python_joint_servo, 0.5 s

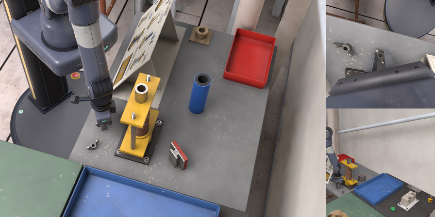R joints 17 49 113 0 19 -77, 377 -96 754, -1 0 -100, -87 50 1, 22. Torso joints 490. Base. Camera 1044 -571 2080, -36 42 -83, 70 72 6
arm.servo_j([0.294, 0.858, 1.966, -0.004, 0.324, -1.340])
arm.gripper.move(0.022)
torso.move(0.490)
base.move(0.000, 0.000, 0.000)

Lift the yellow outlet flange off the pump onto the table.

arm.servo_j([0.295, 0.816, 1.974, -0.004, 0.358, -1.340])
arm.gripper.move(0.033)
